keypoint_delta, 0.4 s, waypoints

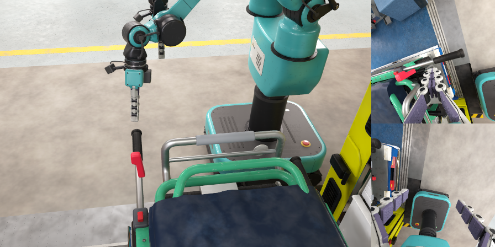R -87 705 1251, 0 100 0, -14 0 99, 116. L -147 728 874, -6 96 -26, 0 26 97, 0. Camera 1472, 1 65 76, 100 -2 0

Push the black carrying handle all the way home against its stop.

R500500500500500500500501500 L481581601506503511507504511
